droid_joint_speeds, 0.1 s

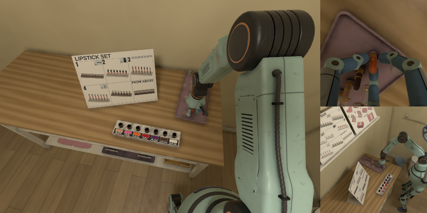R joints -1 40 107 0 27 -77, 470 7 42, 0 0 -100, 20 98 0, 20, tips 0 -18 147, 15 9 146, -16 9 146. Torso joints 305. Base. Head -3 56. Camera 41 206 746, 56 -3 -83, -5 -100 0

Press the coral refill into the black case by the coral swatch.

[0.00, 0.00, 0.00, 0.00, 0.00, 0.00, 0.92, 0.000, 0.000, 0.000, 0.000, 0.000, 0.000, 0.000, 0.000, 0.000, 0.000, 0.000, 0.000, 0.00, 0.00, 0.00]
